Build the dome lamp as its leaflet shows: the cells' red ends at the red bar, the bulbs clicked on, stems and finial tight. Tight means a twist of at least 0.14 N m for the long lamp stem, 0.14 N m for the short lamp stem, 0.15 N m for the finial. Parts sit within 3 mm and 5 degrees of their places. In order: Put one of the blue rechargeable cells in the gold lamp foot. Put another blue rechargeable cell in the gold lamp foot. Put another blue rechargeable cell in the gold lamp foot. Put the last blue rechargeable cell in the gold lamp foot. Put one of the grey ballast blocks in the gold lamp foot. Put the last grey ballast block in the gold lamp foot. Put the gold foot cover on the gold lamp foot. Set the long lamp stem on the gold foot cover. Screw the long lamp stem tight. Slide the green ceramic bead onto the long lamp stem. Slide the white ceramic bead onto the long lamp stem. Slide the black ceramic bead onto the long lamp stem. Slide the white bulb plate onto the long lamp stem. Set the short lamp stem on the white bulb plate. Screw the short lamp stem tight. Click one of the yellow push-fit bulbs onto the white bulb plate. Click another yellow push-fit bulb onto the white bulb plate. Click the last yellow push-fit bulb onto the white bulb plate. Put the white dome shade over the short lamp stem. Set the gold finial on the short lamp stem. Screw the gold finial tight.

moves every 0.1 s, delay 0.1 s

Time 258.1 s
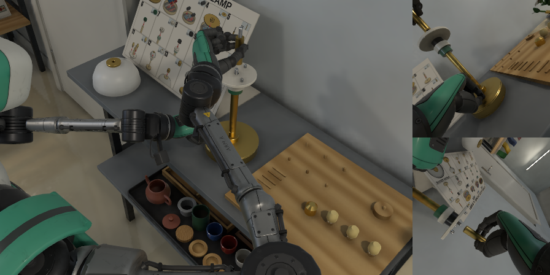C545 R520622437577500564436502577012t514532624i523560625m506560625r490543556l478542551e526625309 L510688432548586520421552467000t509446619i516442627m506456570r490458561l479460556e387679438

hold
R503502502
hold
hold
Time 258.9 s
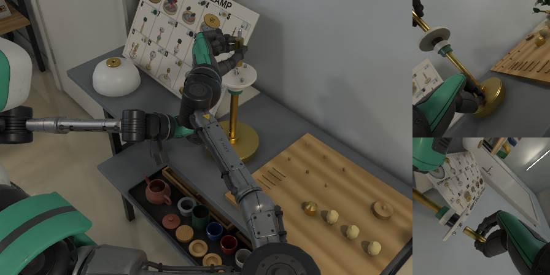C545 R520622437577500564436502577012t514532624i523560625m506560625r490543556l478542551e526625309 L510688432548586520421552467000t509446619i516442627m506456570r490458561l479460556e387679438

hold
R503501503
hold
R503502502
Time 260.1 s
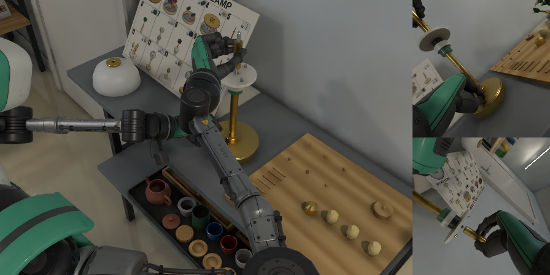C545 R519624436577499564436500577012t514532624i523560625m506560625r490543556l478542551e526627309 L510688432548586520421552467000t509446619i516442627m506456570r490458561l479460556e387679438

R503507502
R503507502
R503509502t503520494i499490497
R503502503
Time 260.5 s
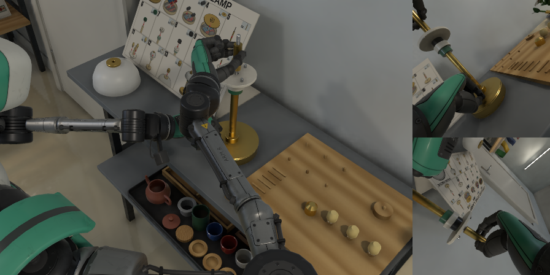C545 R519625436577498564436499577012t513532624i523560625m506560625r490543556l478542551e526628308 L510688431548586520421552467000t509446619i516442627m506456570r490458561l479460556e387679438

R503501503
hold
hold
hold
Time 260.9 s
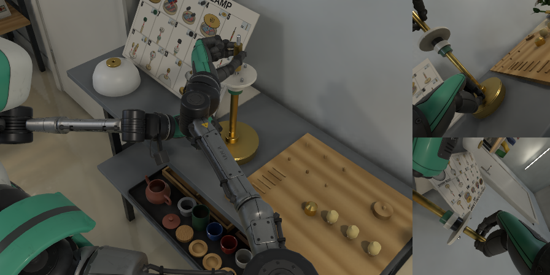C545 R519625436577499564436500577013t514532625i524560626m506560625r490543556l478542551e526628309 L510688432548586520421552467000t509446619i516442627m506456570r490458561l479460556e387679438

hold
hold
R503501502
R502501502
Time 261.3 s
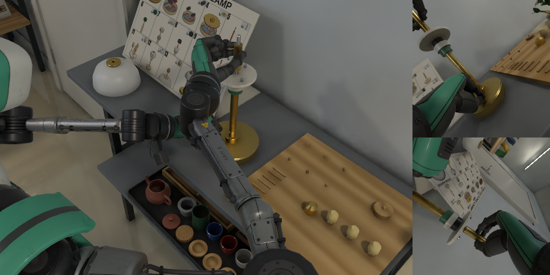C545 R519625436577499564436500577013t514532625i524560626m506560625r490543556l478542551e526628308 L510688432548586520421552467000t509446619i516442627m506456570r490458561l479460556e387679438

hold
R502502502
R503504502
R503507502
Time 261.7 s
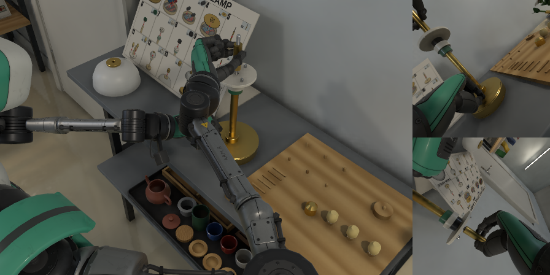C545 R519625436577499564436500577013t514532625i524560626m506560625r490543556l478542551e526628308 L510688432548586520421552467000t509446619i516442627m506456570r490458561l479460556e387679438

R502507502
R502505502t503520492i498489496m500491496
hold
hold
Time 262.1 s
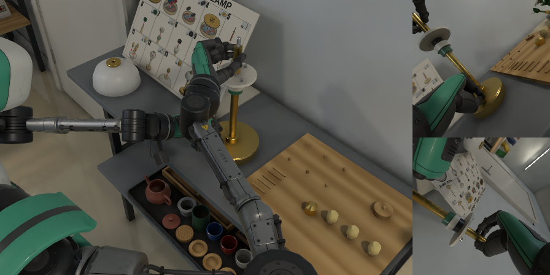C545 R519626436577499564436500577013t514533624i524560626m506560626r490543556l478542551e526629309 L510688431548586520421552467000t509446619i516442627m506456570r490458561l479460556e387679438

hold
R502501502
hold
hold
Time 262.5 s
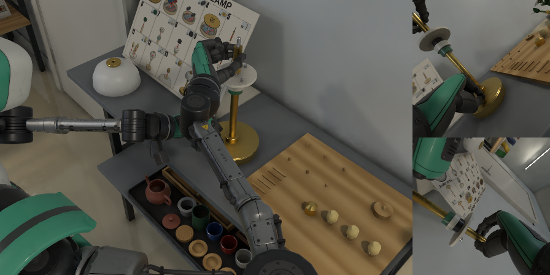C545 R519626437577499564436500577013t515533624i523560626m507560625r490543556l478542551e526629309 L510688431548586520421552467000t509446619i516442627m506456570r490458561l479460556e387679438

hold
hold
hold
hold
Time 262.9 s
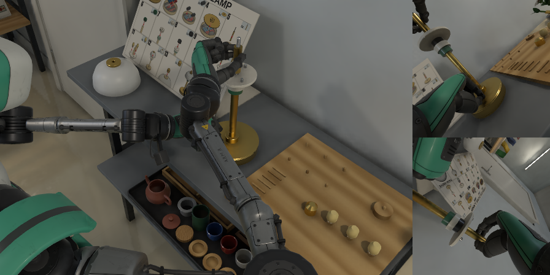C545 R519626436577499564436500577013t515533624i523560626m507560625r490543556l478542551e526629309 L510688431548586520421552467000t509446619i516442627m506456570r490458561l479460556e387679438

Lt506507503i503516495
Rt503518494i498490496m499491496
R502502501t501508498i499495499m500496499
R502502501499500500500t500499500i500501500m500501500
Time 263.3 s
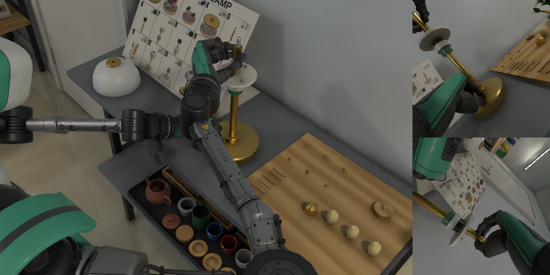C545 R519626436577499564436500577013t515532624i523560626m507560626r490543556l478542551e526629309 L510688432548586520421552467000t510447619i517442627m506456569r490458561l479460556e387679438

R502502501498500499500
R502502501t500499500i500502500m500502500
R501502500t500498500i500502500m500502500
R499501499500500501500t500496500i500504500m500504500
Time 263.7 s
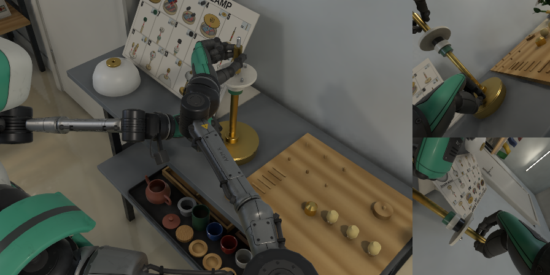C545 R519626436577499564436502577017t515530624i523562626m507562626r490543556l478542551e526628308 L510688432548586520421552467000t510447619i517442627m506456569r490458561l479460556e387679438

R498499498498500504500t500491500i500509500m500509500r500498504l501498502
R499497498495499507500i500509500m500509500r500499503l501498503
R501496499491499510500r500498507l501498506
R503496500488500513500r500500504l500499505
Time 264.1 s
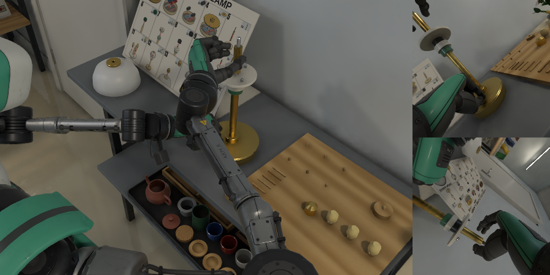C545 R518625434576510565435501576035t514522624i523572626m507572626r490542560l479540554e526624307 L510688432548585520421552467000t510447619i517442627m506456569r490458561l479460556e387679438

R504496502487499514500r500500504
R504496503487499514500m499500499r500500502l500500502
R504496503486499514500r500500502l500500502 Lt505505504
R505496502486499515500
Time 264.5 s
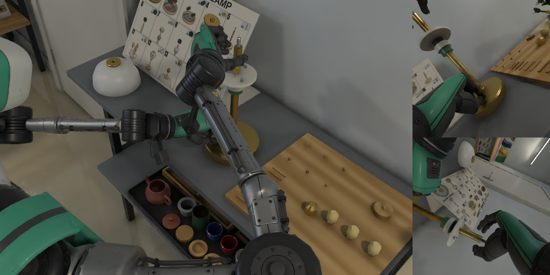C545 R518624434570538561434503575036t514521624i523572626m506572625r490541564l479539559e525616310 L510688432548585520421552467000t510447619i517442627m506456569r490458561l479460556e387679438

R504497503487499515500r500499501
R505497504487499514500r500499501
R505498504486499514500
R505497504486499515500r500500501
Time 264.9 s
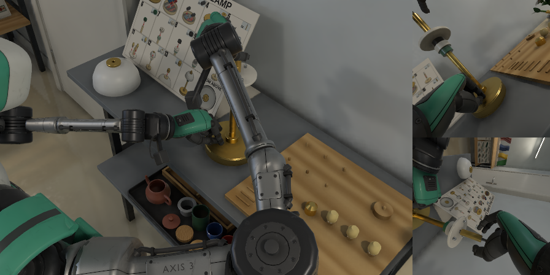C545 R518622435560559554432503573036t514521624i523572626m506572625r490541565l478539559e524613314 L509688432548586520421552467000t510446619i517441627m506456570r490458561l479460556e387679438

R505498505487499515500r500500501e497491518
R506499505487499514500
R506499505487499514500
R506499505487499514500
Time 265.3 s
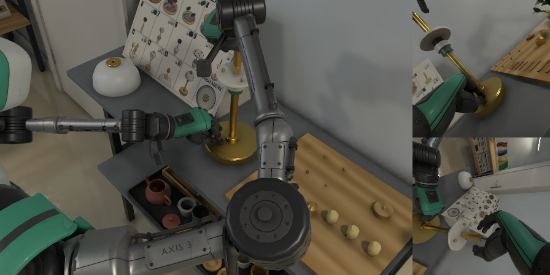C545 R519622435544580541430503571036t514521624i523572626m506572625r490540566l478539560e523609322 L509688432548586520421552467000t510446619i517441627m506456570r490458561l479460556e387679438

R506499506486499514500
R507499506486499514500
R507500506487500513500
R507501505487500513500
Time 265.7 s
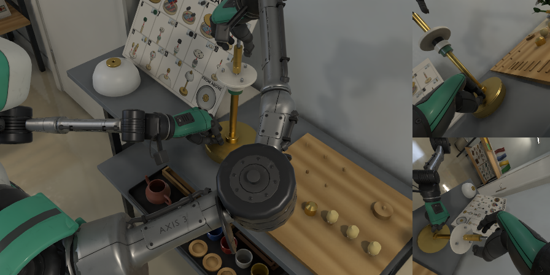C545 R520621436525594523428502569036t514521624i523572626m506572625r490540566l478539560e520607334 L509688432548586520421552467000t510446619i517441627m506456570r490458561l479460556e387679438

R507501506487499513500
R507501506487499513500
R506502506489500511500
R505502504492500508500
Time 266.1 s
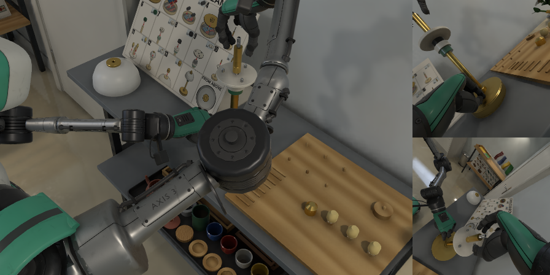C545 R520621437505600505426500568036t514521624i523572626m506572625r490540566l478539560e514606348 L509688432548586520421552467000t510446619i517441627m506456570r490458561l479460556e387679438

R504502503496500504500
hold
hold
hold
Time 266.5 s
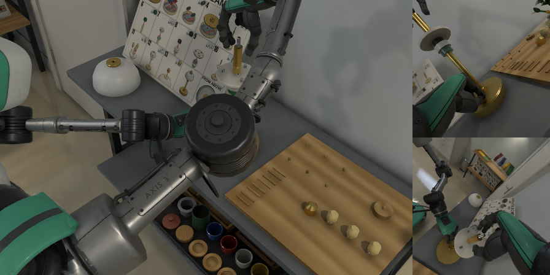C545 R521621437500600500426500568036t514521624i523572626m506572625r490540566l478539560e510605355 L509688432548586520421552467000t510446619i517441627m506456570r490458561l479460556e387679438

hold
R504504502t501504500i500494499m500497500
R504507502t501510500i500493499m500491500
R504509502t500505500m500491500
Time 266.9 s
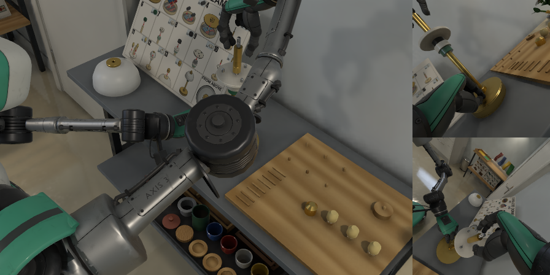C545 R521622437500600500426500568029t515525624i523568625m506569625r490540566l478539560e510606355 L509688432548586520421552467000t510446619i517441627m506456570r490458561l479460556e387679438

R503509502t500504500i500496500m500496500
R503507502t500503500i500496500m500497500
Rt500501500i500501500m500499500
Rt501508498i500498499m500496499r500500498l501500499
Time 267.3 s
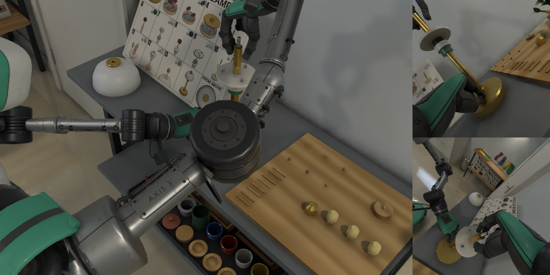C545 R521624437500600500426500568020t515529624i523564625m506564625r490540566l478539560e511607354 L509688432548586520421552467000t510446619i517441627m506456570r490458561l479460556e387679438

Rt500501500i500500501m501500500r500499500l501500500
Rt500507498i500496499m500497499r500500499l500500499
Rt501512496i499493498m500494497r500500497l500500498
Rm500494498l501500497
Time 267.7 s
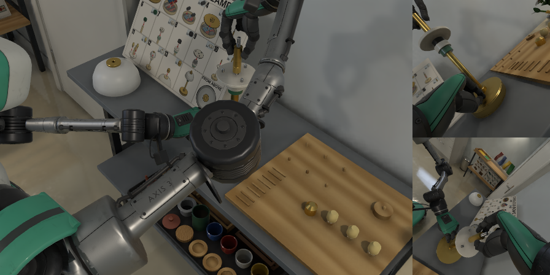C545 R521624437500600500426500568012t516535623i524562625m506561625r490540565l479539558e511607354 L509688432548586520421552467000t510446619i517441627m506456570r490458561l479460556e387679438

Rt500505499i499497500m500497499r500500497
R503501502499502501500t500505499i500497499m500497499r500500497l501501497
R503501502499507501500e503497491
R503502502500514500500t500507498i500495499m500495499r500500497l500500498
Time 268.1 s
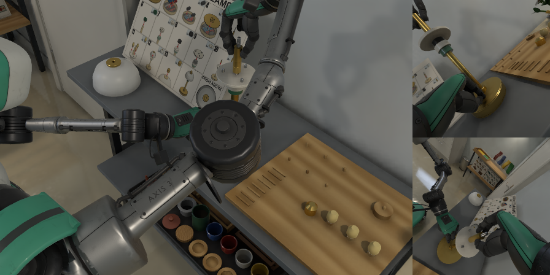C545 R521624437500600499428500570012t515535623i524562625m506561625r490540561l479540555e511607354 L509688432548586520421552467000t510446619i517441627m506456570r490458561l479460556e387679438

R504502501500530500500r500500497l500500498
R504502501500545500500t501508498l500500498e517493457
R503502500501551500500t502509498m499495498r500501498l500501498e510484458
R503502500501553499500t502510497i498494498m499494497
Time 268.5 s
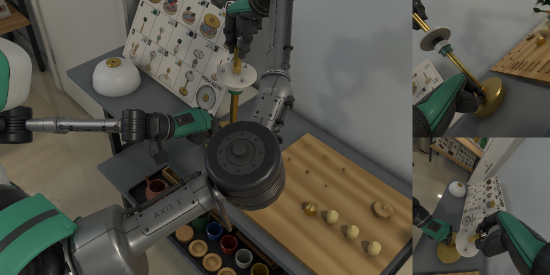C545 R521624437500600499481501598011t515536623i524561625m506561625r491540558l479540552e518603337 L509688432548586520421552467000t510446619i517441627m506456570r490458561l479460556e387679438

R503503501500553499500t502511496i498493498m500493497r499501499l500501499
R503503501500553500500r499501499l500501499
R504502501500553500500e482472507
R504502501500553499500r500501499l500501499e477472518
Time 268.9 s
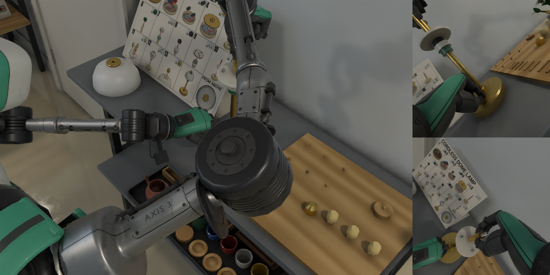C545 R520624437499600500548501587010t516536623i524562625m506560625r490541557l478541551e516596333 L509688432548586520421552467000t510446619i517441627m506456570r490458561l479460556e387679438

R504502501500554499500r500502499e474478528
R504502501500554499500e471484536
R504501502500553499500t499510497m499497499e468491542
R503501502500549499500t499512496e470500542
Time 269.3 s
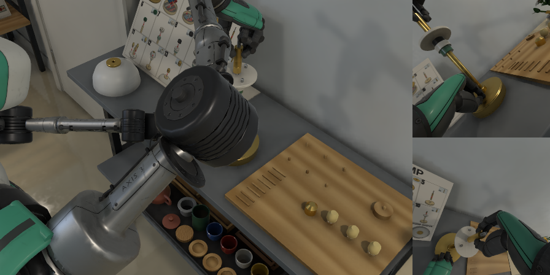C545 R520624437500600500597500526010t517535623i524561625m507557624r490543556l478542551e504586343 L510688432548586520421552467000t510446619i517441627m506455570r490458561l479460556e387679438

R503501501500531500500
Rt501514496
Ri499492497m500498499
hold
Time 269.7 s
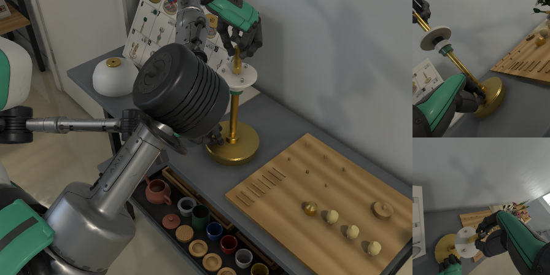C545 R520624437500600500599500488010t515535624i524561625m506557624r490543556l478542551e496586355 L510688432548586520421552467000t510446619i517441627m506455570r490458561l479460556e387679438

R504502501
hold
Rt502515495m500499500
R503502501500500500500
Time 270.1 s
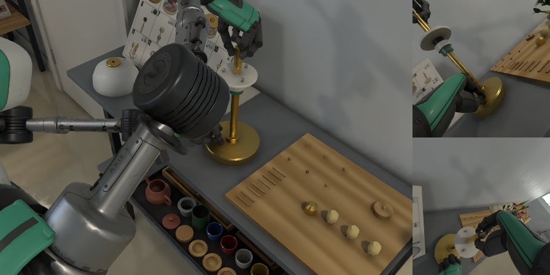C545 R520624437500600500599500488009t515535624i525561625m506556623r490543556l478542551e496586355 L510688432548586519421552467000t510446619i517441627m506455570r490458561l479460556e387679438

hold
hold
hold
R504502501500497501500t501512496
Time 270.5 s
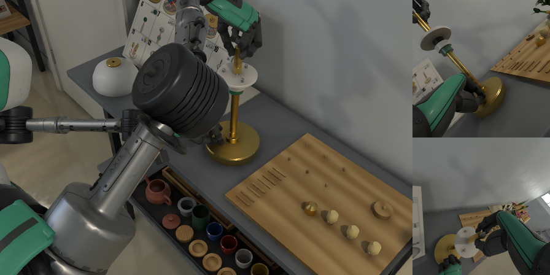C545 R520624437501600500599499488009t515535624i525561625m506556624r490543556l478542551e496586355 L510688432548586519421552467000t510446619i517441627m506455570r490458561l479460556e387679438

R504502501499491501500t500505498i499497499m500499500
R505502501499472502500t500499500i500501500m500501500
R505502501499453502500i500501500e529501460
R504503501500445502500t500499500i500502500m500503500e532507455
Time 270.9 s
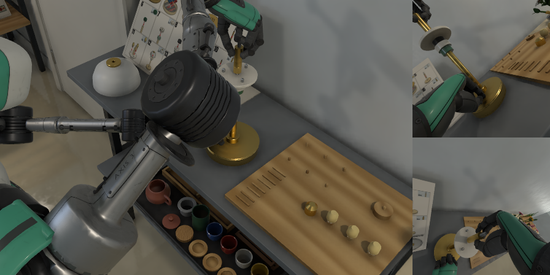C545 R520624437500600499599500516011t516533624i525562625m506556624r490543556l478542551e500586351 L510688432548586519421552467000t510446619i517441627m506455570r490458561l479460556e387679438

R503503502500443502500i500502500e531515460
R502502503500443502500
R501502503500443502500
R502501503501443502500e519528489
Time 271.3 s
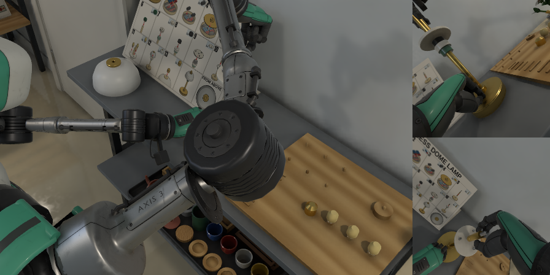C545 R521624436500600498546502589015t516533624i525565625m506559624r490543556l478542551e515594334 L510688432548586520421552467000t510446619i517441627m506455570r490458561l479460556e387679438

R503501504501443502500
R502500504501443502500
R502501504501444502500i500498499
R502501503501450502500e490512535
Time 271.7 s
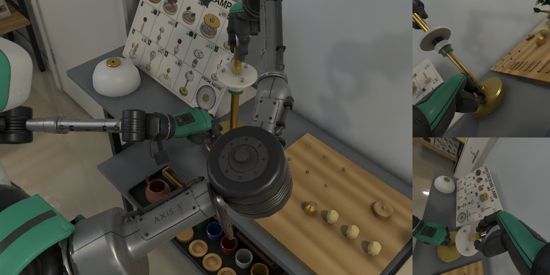C545 R521624437501600499464501593015t516533624i525564625m506560624r490543556l478542551e517605341 L510688432548586520421552467000t510446619i517441627m506455570r490458561l479460556e387679438

R502501503501457501500i500499500
R501501503500465501500
R502502502499480501500
Ri500499500
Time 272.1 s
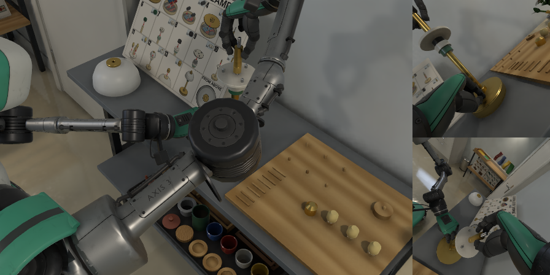C545 R521624437499600500424500565015t516532624i525564625m506560624r490543556l478542551e511606354 L510688432548586520421552467000t510446619i517441627m506455570r490458561l479460556e387679438

R503502501
hold
R503502501500500500500
hold
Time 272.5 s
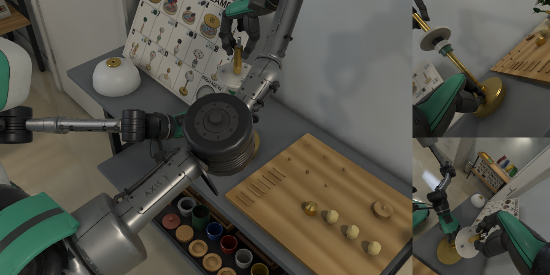C545 R521624437500600500423500564014t516532624i525563625m506560624r490543556l478542551e509606357 L510688432548586520421552467000t510446619i517441627m506455570r490458561l479460556e387679438

hold
R503502502500501500500t499502500i499497500m501502501r500497510l501497509
R503502502500502500500t499503500i499496500
R503502501500507500500i499496500
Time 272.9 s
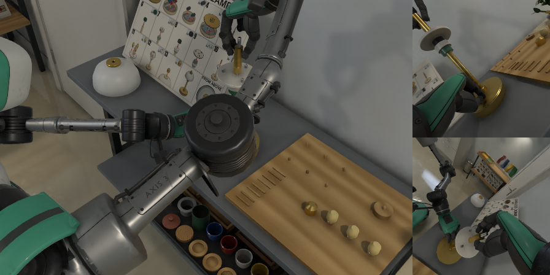C545 R521624437500600500424500564014t515533624i524562625m506561625r490541560l479540555e509606356 L510688432548586520421552467000t510446619i517441627m506455570r490458561l479460556e387679438

R503502501500514500500t500499500i499500500
R504502501500528500500t501505499i499498499m500496499l500500499e518496466
R504502501500542500500t502511496i499495498m499493497r500500497l500500497
R503502500500549500500t502515495i499492497m499493497l501500497
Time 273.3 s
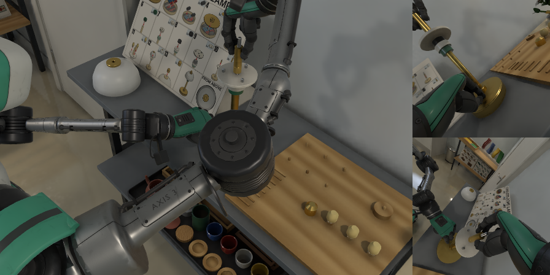C545 R521624437500600499456501590011t515535624i524561625m506561625r490540565l479539558e517605342 L510688432548586520421552467000t510446619i517441627m506455570r490458561l479460556e387679438

R502502500501551500500r500500497
R502502501501552500500t501512496i498491497m500494498r500500497l501501497e497477476
R503501501501552500500
R503501501500552499500r500500497
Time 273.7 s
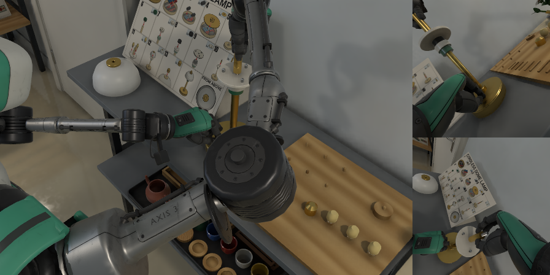C545 R521624437499600500531501595010t515536623i524561625m506560625r490540561l479540555e516596332 L510688432548586520421552467000t510446619i517441627m506455570r490458561l479460556e387678438

R503501501500552499500r500501497l500500498e480474513
R503501501500552499500
R503501501500552499500e472480530
R504501501500552499500t500507498i498493498m500497499r500501498l500501498
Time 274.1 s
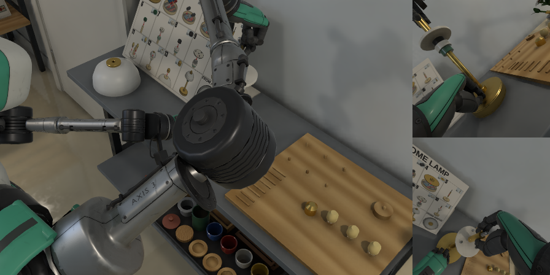C545 R520624437499600500589501546010t515536623i524561625m506559624r490541558l479540553e506586341 L510688432548586520421552467000t510446619i517441627m506455570r490458561l479460556e387679438

R504501501500550499500t500508498
R503501501500538500500t500511497i498492498
R503501501499525500500t501514496m500498499r499501499l500501499e482501523
R503501500499518500500t501515495m500497499
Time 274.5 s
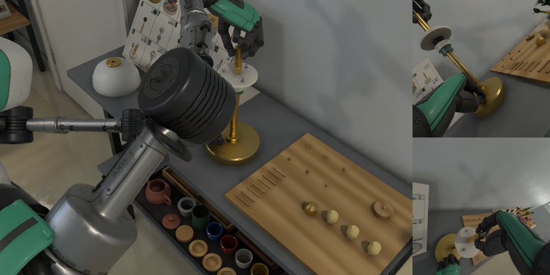C545 R520624437500600500600500493010t515534624i524561625m506558624r490542557l479541551e498586353 L510688432548586519421552467000t510446619i517441628m506455570r490458561l479460556e387679438

R503501500500517500500
R503501501500517500500i499492497r500501499
R503501501500516501500
R503501500500510501500
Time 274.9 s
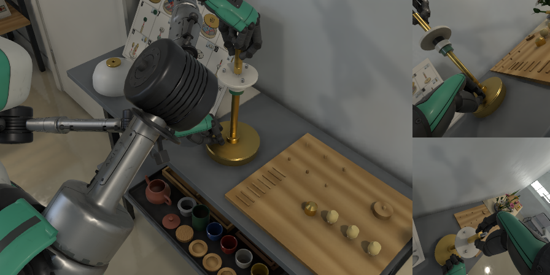C545 R520624437500600500594500465010t515535624i524560625m506558624r490543556l478542551e491588362 L510688432548586519421552467000t510445619i517441628m506455570r490458561l479460556e387679438

R503501500
hold
hold
R502501501500500500500
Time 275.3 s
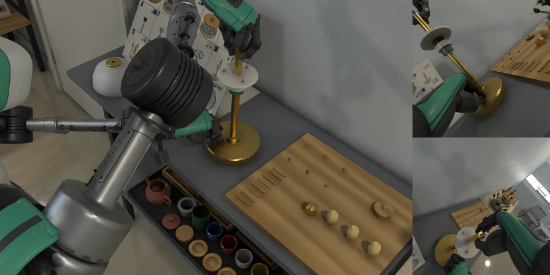C545 R520624437501600500592500462009t515535624i525560625m506558624r490543556l478542551e491589363 L510688432548586519421552467000t510445619i517441628m506455570r490458561l479460556e387679438

hold
hold
hold
R503501501500497502500t501509497i498494498m500499499
